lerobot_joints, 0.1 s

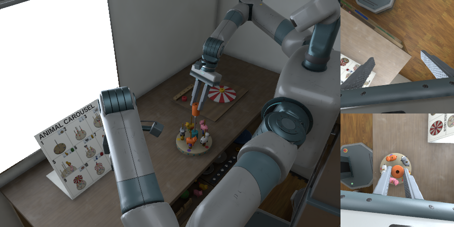R joints 98 43 -104 134 -98 63 21, 458 -97 991, 9 30 -95, 95 -30 0, 32. L joints 105 86 -78 125 107 -111 75, 384 481 1154, 0 0 -100, -55 83 0, 128. Torso joints 745. Base. Camera 19 877 1818, 39 -67 -63, -86 -50 -1
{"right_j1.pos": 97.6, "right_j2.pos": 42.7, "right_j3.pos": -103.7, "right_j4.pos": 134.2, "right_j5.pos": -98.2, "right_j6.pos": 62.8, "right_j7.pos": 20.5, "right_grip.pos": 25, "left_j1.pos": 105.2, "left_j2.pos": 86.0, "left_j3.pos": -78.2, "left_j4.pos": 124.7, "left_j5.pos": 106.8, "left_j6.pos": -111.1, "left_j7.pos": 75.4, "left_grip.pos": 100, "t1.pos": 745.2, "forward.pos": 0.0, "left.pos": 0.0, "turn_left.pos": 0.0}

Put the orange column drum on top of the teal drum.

{"right_j1.pos": 94.2, "right_j2.pos": 42.3, "right_j3.pos": -106.0, "right_j4.pos": 133.7, "right_j5.pos": -103.7, "right_j6.pos": 61.2, "right_j7.pos": 21.6, "right_grip.pos": 18, "left_j1.pos": 105.1, "left_j2.pos": 86.1, "left_j3.pos": -78.3, "left_j4.pos": 124.8, "left_j5.pos": 106.7, "left_j6.pos": -110.9, "left_j7.pos": 75.4, "left_grip.pos": 100, "t1.pos": 746.4, "forward.pos": 0.0, "left.pos": 0.1, "turn_left.pos": 0.0}
